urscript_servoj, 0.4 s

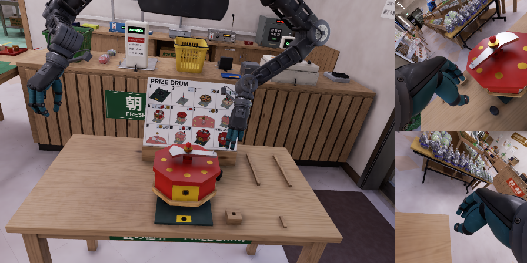R joints -24 50 -8 130 7 -70 62, 387 -341 1142, 0 0 -100, 92 -38 0, 22, tips 15 29 124, 24 66 126, 7 65 125, -10 41 66. L joints -33 58 -37 124 -25 -44 75, 229 239 1017, 0 -1 -100, -99 13 0, 40, tips 14 -20 124, 24 -74 126, 6 -74 125, -10 -40 66. Torso joints 698. Base. Camera 1110 123 1516, -88 -1 -47, -7 99 10
servoj([-0.4235, 0.8714, -0.1337, 2.2603, 0.1303, -1.2149, 1.0852]) # right
rq_move(197) # right
set_thumb([0.015, 0.029, 0.124]) # right
set_index([0.024, 0.066, 0.126]) # right
set_middle([0.007, 0.065, 0.125]) # right
set_ring([-0.010, 0.041, 0.066]) # right
servoj([-0.5814, 1.0169, -0.6425, 2.1714, -0.4369, -0.7593, 1.3172]) # left
rq_move(150) # left
set_thumb([0.014, -0.020, 0.124]) # left
set_index([0.024, -0.074, 0.126]) # left
set_middle([0.006, -0.074, 0.125]) # left
set_ring([-0.010, -0.040, 0.066]) # left
set_torso([0.698])
set_base([0.000, 0.000, 0.0000])

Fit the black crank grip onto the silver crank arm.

servoj([-0.4228, 0.8712, -0.1344, 2.2603, 0.1291, -1.2156, 1.0853]) # right
set_ring([-0.010, 0.040, 0.065]) # right
servoj([-0.6735, 0.9016, -0.6087, 2.0431, -0.6164, -0.7324, 1.4558]) # left
set_thumb([0.014, -0.019, 0.124]) # left
set_base([0.000, 0.000, -0.0004])
